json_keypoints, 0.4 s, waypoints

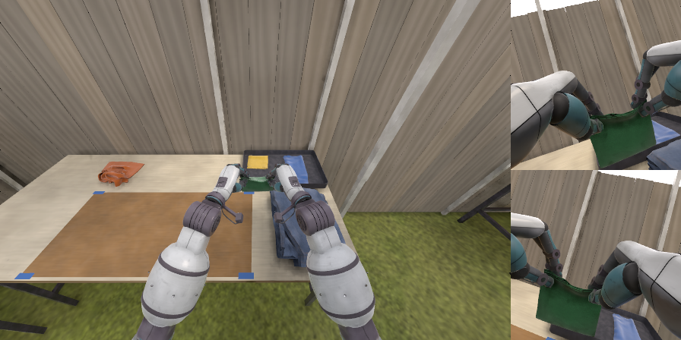R 612 -63 1063, 65 39 -65, 71 0 70, 0, tips 20 46 154, 30 63 155, 6 66 153. L 612 44 1061, 65 -39 -65, -71 0 -70, 0, tips 21 -48 153, 31 -67 155, 6 -69 154. Base. Head 0 42. Camera 122 0 1549, 74 0 -67, 0 -100 0
{"right": {"points": [534.4, -109.7, 1141.5, 604.9, -62.7, 1055.9, 619.1, -62.7, 1070.0], "thumb": [19.9, 46.0, 154.2], "index": [30.0, 63.0, 154.9], "middle": [5.9, 65.7, 153.4]}, "left": {"points": [533.9, 90.7, 1139.9, 604.8, 44.2, 1054.4, 619.0, 44.2, 1068.5], "thumb": [21.3, -47.6, 153.3], "index": [30.8, -66.7, 155.3], "middle": [6.1, -69.4, 154.0]}, "base": [0.0, 0.0, 0.000], "head": [-0.001, 0.732]}

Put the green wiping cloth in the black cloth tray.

{"right": {"points": [682.4, -110.4, 1138.9, 753.0, -63.5, 1053.4, 767.4, -63.4, 1067.8], "thumb": [23.4, 66.6, 147.2], "index": [29.1, 52.0, 150.9], "middle": [6.1, 63.2, 152.2]}, "left": {"points": [683.4, 89.4, 1138.0, 754.5, 42.9, 1052.6, 768.7, 42.9, 1066.8], "thumb": [22.8, -62.8, 148.3], "index": [29.0, -54.5, 150.7], "middle": [5.6, -67.0, 152.3]}, "base": [-0.2, 0.0, 0.000], "head": [-0.001, 0.731]}
